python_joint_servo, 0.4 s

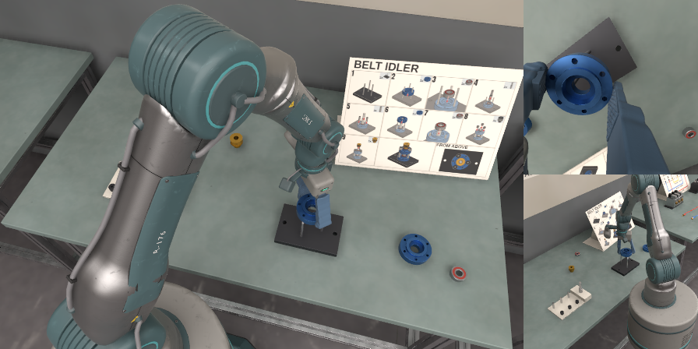R joints 28 32 116 5 31 18, 465 -214 122, 3 4 -100, 76 65 4, 75. Torso joints 268. Base. Camera -24 -268 938, 53 17 -83, 27 -96 -3
arm.servo_j([0.480, 0.555, 2.028, 0.085, 0.550, 0.316])
arm.gripper.move(0.075)
torso.move(0.268)
base.move(0.000, 0.000, 0.000)

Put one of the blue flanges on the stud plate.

arm.servo_j([0.479, 0.572, 2.028, 0.084, 0.533, 0.316])
arm.gripper.move(0.062)
